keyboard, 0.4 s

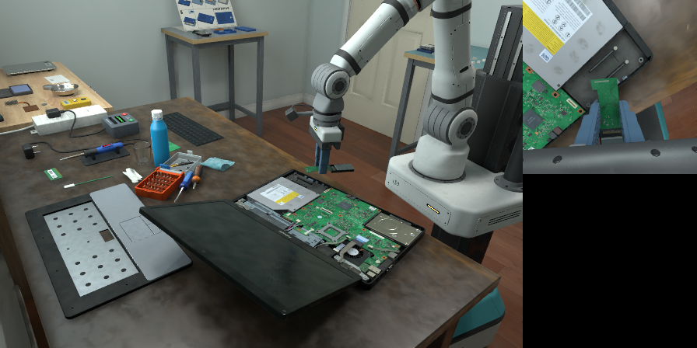R 164 488 918, 0 100 1, -17 -1 99, 23. Base. Camera 546, 1 49 87, 100 -2 0

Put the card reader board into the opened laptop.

> a5 r2 s5 q15 x23
